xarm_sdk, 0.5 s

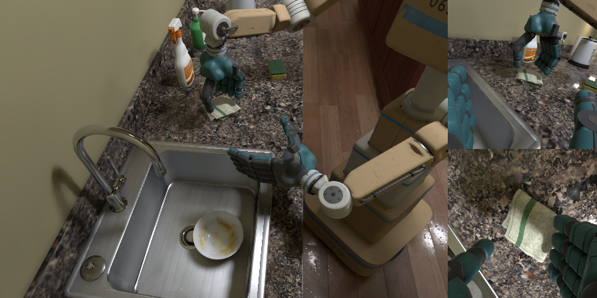R 558 -451 956, 6 1 -100, -93 -36 -6, 88, tips 0 -58 181, 43 56 184, 14 56 184, -14 56 184, -43 56 184. L 595 -168 989, 0 -99 -11, -97 -2 23, 156, tips 0 97 180, 43 -93 183, 14 -93 183, -14 -93 183, -43 -93 183. Camera 974 258 1650, -32 -56 -77, -81 58 -8
right.set_servo_cartesian([557.7, -451.0, 956.3, -176.7, -0.8, -69.1])
right.set_gripper_position(478)
right.move_thumb(0.0, -58.0, 180.6)
right.move_index(42.7, 55.7, 183.7)
right.move_middle(14.2, 55.7, 183.7)
right.move_ring(-14.2, 55.7, 183.7)
right.move_little(-42.7, 55.7, 183.7)
left.set_servo_cartesian([595.0, -168.1, 988.8, 115.5, -75.5, -25.1])
left.set_gripper_position(850)
left.move_thumb(0.0, 96.6, 180.2)
left.move_index(42.7, -93.4, 183.4)
left.move_middle(14.2, -93.4, 183.4)
left.move_ring(-14.2, -93.4, 183.4)
left.move_little(-42.7, -93.4, 183.4)

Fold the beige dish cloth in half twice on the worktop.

right.set_servo_cartesian([563.4, -450.7, 956.6, -177.2, 0.2, -90.5])
right.set_gripper_position(451)
right.move_thumb(0.0, -55.3, 180.6)
right.move_index(42.7, 53.7, 183.8)
right.move_middle(14.2, 53.7, 183.8)
right.move_ring(-14.2, 53.7, 183.8)
right.move_little(-42.7, 53.7, 183.8)
left.set_servo_cartesian([595.0, -168.2, 988.7, 115.6, -75.5, -25.1])
